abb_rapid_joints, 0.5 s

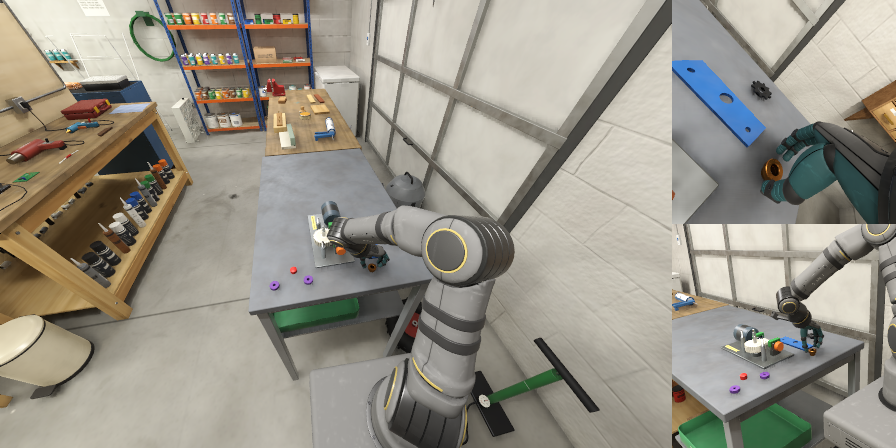R joints 34 27 52 116 119 -73 -43, 434 -34 30, 1 -1 -100, 6 -100 1, 37, tips 13 16 104, 20 65 105, 6 65 105. Torso joints 530. Base. Camera 21 146 627, 72 -11 -69, -15 -99 0
MoveAbsJ [34.1,27.1,51.6,115.9,118.5,-73.2,-43.5], vmax, fine, tool0;
g_MoveTo 36.9;
Set_thumb [13.2,15.5,104.5];
Set_index [20.3,64.9,105.2];
Set_middle [6.0,65.1,105.0];
Set_torso [529.9];
Set_base [0.0,0.0,0.0];

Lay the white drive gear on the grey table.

MoveAbsJ [34.7,16.3,58.0,118.6,113.1,-64.5,-38.6], vmax, fine, tool0;
g_MoveTo 41.3;
Set_thumb [13.3,13.0,104.4];
Set_index [20.2,66.4,105.2];
Set_middle [5.0,66.8,105.0];
Set_base [0.1,-0.1,0.0];
